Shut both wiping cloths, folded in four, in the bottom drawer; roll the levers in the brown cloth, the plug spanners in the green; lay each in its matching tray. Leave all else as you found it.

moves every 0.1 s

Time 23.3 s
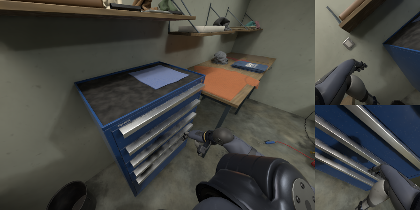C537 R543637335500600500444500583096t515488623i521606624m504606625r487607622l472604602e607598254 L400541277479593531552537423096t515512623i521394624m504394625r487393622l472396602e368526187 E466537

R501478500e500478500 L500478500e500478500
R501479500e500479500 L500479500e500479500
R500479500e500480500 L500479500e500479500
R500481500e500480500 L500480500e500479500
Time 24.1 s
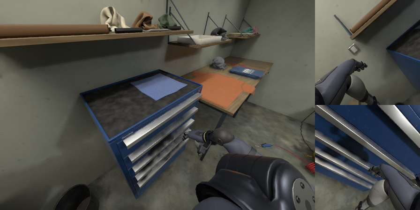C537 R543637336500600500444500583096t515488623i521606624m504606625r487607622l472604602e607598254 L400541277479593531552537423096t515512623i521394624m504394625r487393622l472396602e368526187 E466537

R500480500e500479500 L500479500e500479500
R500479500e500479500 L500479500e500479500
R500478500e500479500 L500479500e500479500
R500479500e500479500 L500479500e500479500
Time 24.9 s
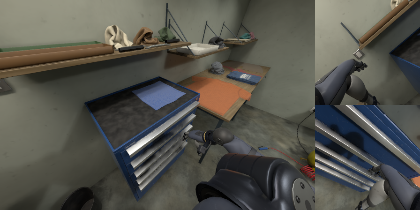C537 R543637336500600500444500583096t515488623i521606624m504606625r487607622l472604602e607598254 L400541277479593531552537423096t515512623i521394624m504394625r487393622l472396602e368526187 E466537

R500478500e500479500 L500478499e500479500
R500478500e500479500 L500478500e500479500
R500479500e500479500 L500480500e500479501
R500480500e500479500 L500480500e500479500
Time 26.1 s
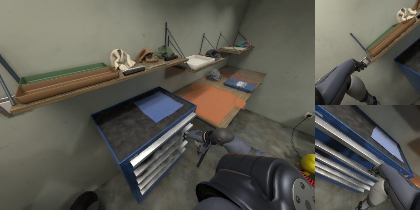C537 R543637336500600500444500583096t515488623i521606624m504606625r487607622l472604602e607598254 L400541277479593531552537423096t515512623i521394624m504394625r487393622l472396602e368526187 E466537

R500480500e500479499 L500481500e500479500
R500483500e499479499 L500483500e500480500
R500486500e499481498 L500485500e499482499
R500489500e499486499 L500489500e500487500
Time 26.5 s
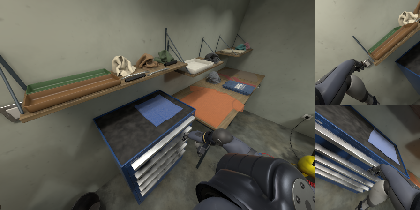C537 R543639336500600500444500583096t515488623i521606624m504606625r487607622l472604602e606598254 L400542277479593531552537423096t515512623i521394624m504394625r487393622l472396602e367527187 E466537

R500492499e500492499 L500492500e500492500
R500495499
hold
hold
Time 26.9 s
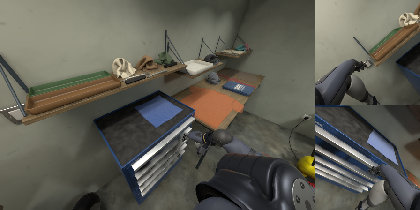C537 R543639335500600500444500583096t515488623i521606624m504606625r487607622l472604602e606598253 L400542277479593531552537423096t515512623i521394624m504394625r487393622l472396602e367527187 E466537

hold
E492498
E469493
E437486
E404479
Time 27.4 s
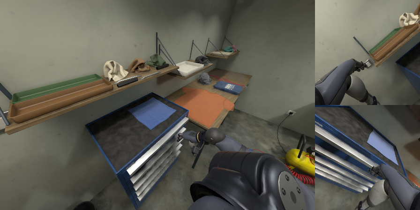C536 R532639340500600500435500576096t515488623i521606624m504606625r487607622l472604602e603599265 L395543266476593528560537429096t515512623i521394624m504394625r487393622l472396602e373527173 E460536

E379474
E368471
E372472
E392476
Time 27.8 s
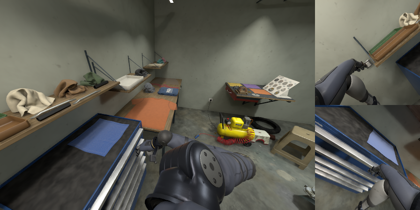C529 R470642343500600500406500533096t515488623i521606624m504606625r487607622l472604602e569601314 L389546210465593512587537469096t515512623i521394624m504394625r487393622l472396602e417530118 E429529

E425483
hold
hold
hold
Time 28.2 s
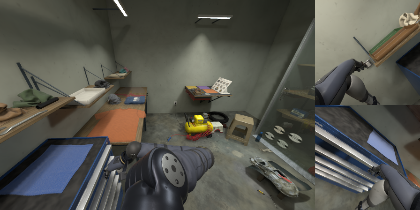C526 R441643332500600500400500508096t515488623i521606624m504606625r487607622l472604602e545603330 L397547184463593503592537492096t515512623i521394624m504394625r487393622l472396602e447531102 E414526

hold
hold
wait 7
E503500
E515500
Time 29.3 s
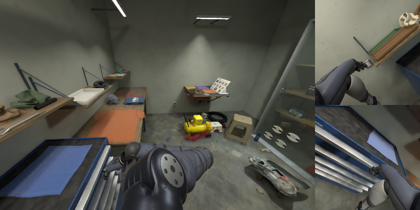C526 R441643332500600500400500508096t515488623i521606624m504606625r487607622l472604602e545603330 L397547184463593503592537492096t515512623i521394624m504394625r487393622l472396602e447531102 E414526

E533501
E555501
E578502
E600502
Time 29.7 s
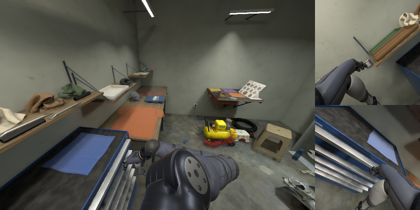C526 R468643342500600500405500532096t515488623i521606624m504606625r487607622l472604602e568602315 L390547209465593512588537470096t515512623i521394624m504394625r487393622l472396602e418531117 E428526

E620502
E638502
E654502
E667503
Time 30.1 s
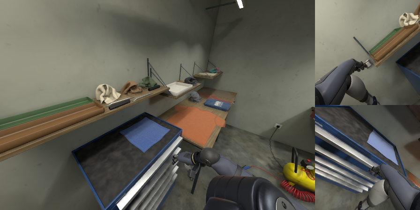C526 R538643336500600500440500580096t515488623i521606624m504606625r487607622l472604602e605602257 L398547271477593530555537426096t515512623i521394624m504394625r487393622l472396602e370531179 E463527

E676503
E682503
E685503
E685503
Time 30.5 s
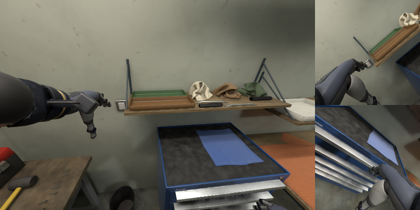C527 R603643272500600500514500599096t515488623i521606624m504606625r487607622l472604602e594602169 L457546326505593537486537408096t515512623i521394624m504394625r487393622l472396602e372531281 E508527

E681503
E674503
E663503
E650502
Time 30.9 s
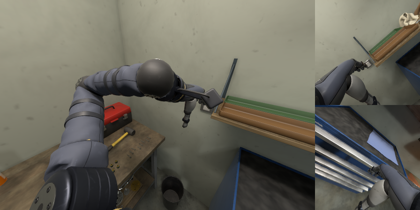C528 R605642186500600500578500563096t515488623i521606624m504606625r487607622l472604602e528602116 L534546324529593524427537442096t515512623i521394624m504394625r487393622l472396602e442530349 E551528

E633502
E614502
E593502
E570501
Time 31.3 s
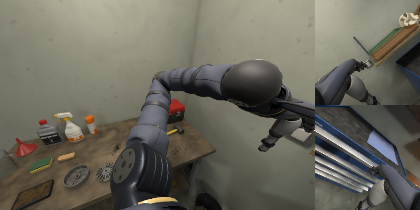C528 R572642139500600500598500519096t515488623i521606624m504606625r487607622l472604602e472601113 L575546293537593507409537483096t515512623i521394624m504394625r487393622l472396602e505530359 E579529

E546500
hold
hold
hold
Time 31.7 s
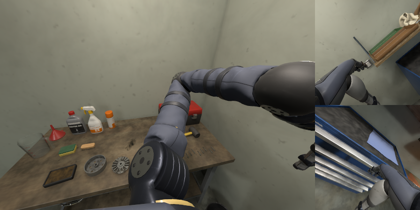C528 R562642130500600500600500507096t515488623i521606624m504606625r487607622l472604602e459601117 L583546283537593503407537494096t515512623i521394624m504394625r487393622l472396602e521530357 E586529

hold
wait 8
E497501
E484501
E462502
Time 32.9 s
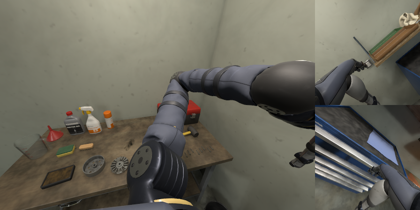C528 R565642132500600500599500510096t515488623i521606624m504606625r487607622l472604602e462601115 L581546286537593504408537491096t515512623i521394624m504394625r487393622l472396602e517530358 E584529

E434503
E406505
E381506
E360507
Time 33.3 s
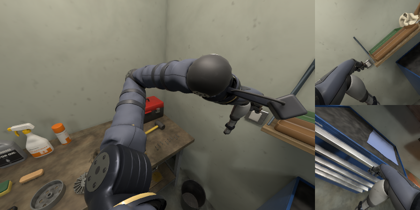C530 R596642168500600500587500549096t515488623i521606624m504606625r487607622l472604602e509601112 L550545316532593518419537455096t515512623i521394624m504394625r487393622l472396602e463530356 E560530

E344507
E332508
E327508
E327508
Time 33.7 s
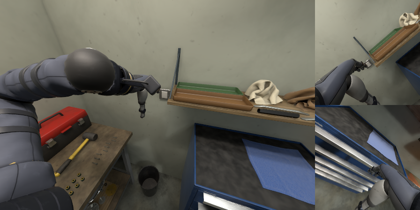C532 R609641251500600500533500594096t515488623i521606624m504606625r487607622l472604602e581600151 L477544331512593535469537413096t515512623i521394624m504394625r487393622l472396602e385529304 E519532

E333508
E345508
E362507
E384506
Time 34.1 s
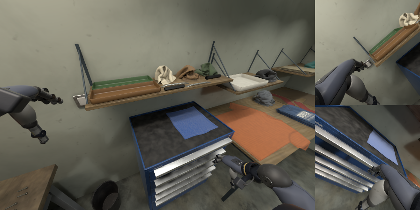C533 R570640318500600500468500595096t515488623i521606624m504606625r487607622l472604602e609599222 L417544300488593535529537412096t515512623i521394624m504394625r487393622l472396602e361528222 E481534

E410504
E439503
hold
hold
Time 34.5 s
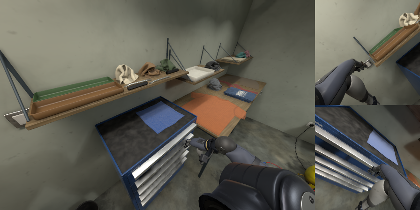C534 R544640335500600500445500583096t515488623i521606624m504606625r487607622l472604602e607599252 L401543277479593531551537422096t515512623i521394624m504394625r487393622l472396602e367528187 E466534

hold
hold
hold
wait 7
R496495504t500505501i500495501m500494500r500494500l500496502 L498508501498500499500t500495501i500505501m500506500r500506500l500504502
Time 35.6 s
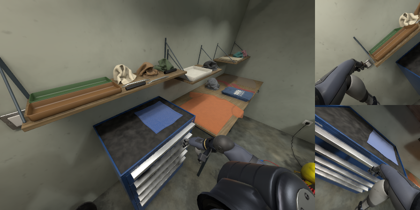C534 R543640335500600500444500583096t515488623i521606624m504606625r487607622l472604602e606599253 L400543276479593531552537423096t515512623i521394624m504394625r487393622l472396602e367528186 E466534

R493489509t500511501i500488501m500488500r500488500l500491505 L496517502495500497500t500489501i500512501m500512500r500512500l500509505
R489483514t500512501i500487501m500488500r500488500 L494527504493500495500t500488501i500513501m500512500r500512500
R486480517t500513500i500489500m500488500r500488500l501494503 L492534506492500494500t500487500i500511500m500512500r500512500l501506503
R482478521t500512500i500489500m500488500r500488500l501491503 L490540506490500493500t500488500i500511500m500512500r500512500l501509503
